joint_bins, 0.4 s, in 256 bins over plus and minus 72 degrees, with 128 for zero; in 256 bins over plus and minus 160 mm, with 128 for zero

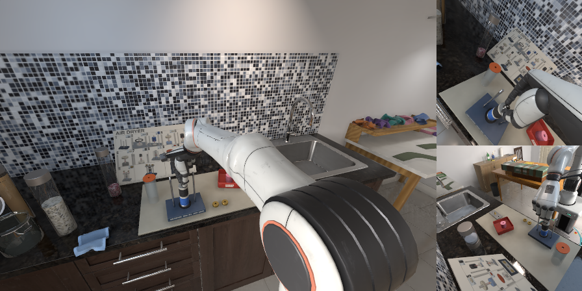R joints -10 3 100 -2 48 -30, 637 145 149, 0 0 -100, 93 36 0, 3, tips 22 48 176, 23 82 178, 9 64 89, -14 61 80, -31 59 73. Torso joints 430. Camera 30 136 618, 86 -20 -46, -23 -97 0

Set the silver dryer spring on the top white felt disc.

128 128 128 128 128 128 29 128 119 128 127 139 128 128 128 134 128 128 132 127 129 131 128
